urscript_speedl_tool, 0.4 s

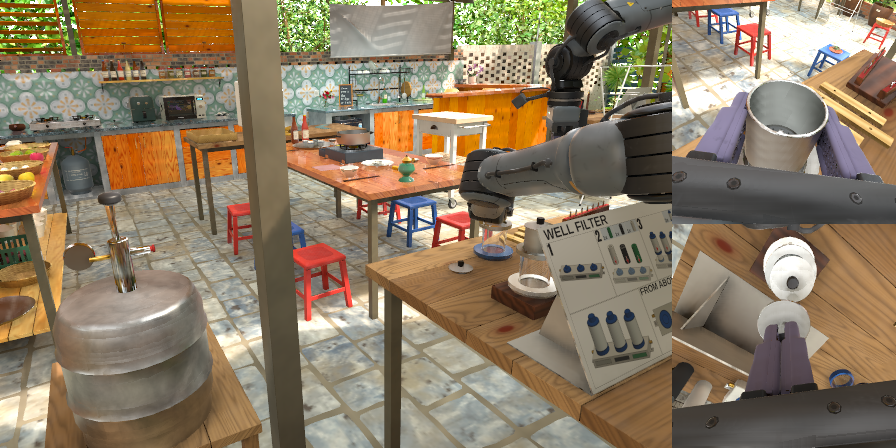R 470 210 1002, 0 100 1, 28 0 96, 5. L 462 400 1329, 36 26 90, 93 0 -37, 61. Base. Camera 1354, -1 32 95, 100 3 0

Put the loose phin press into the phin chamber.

speedl(in_tool([0.000, 0.000, 0.000, 0.00, 0.00, 0.00]), a=5) # right
rq_move(255) # right
speedl(in_tool([0.072, 0.001, -0.020, 0.00, 0.00, 0.00]), a=5) # left
rq_move(118) # left
set_base([0.000, 0.000, 0.000])
